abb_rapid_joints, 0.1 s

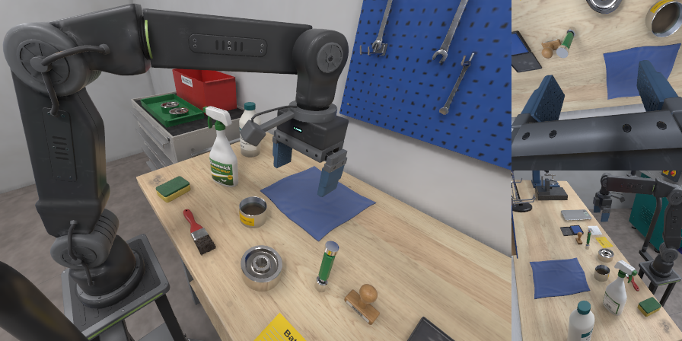R joints 26 10 85 0 85 -26, 343 -220 278, 0 0 -100, 0 100 0, 94. Camera 74 -430 505, 51 65 -56, 79 -61 0
MoveAbsJ [25.9,10.1,84.8,0.0,85.1,-25.8], vmax, fine, tool0;
g_MoveTo 94.0;

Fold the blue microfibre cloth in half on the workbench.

! wait
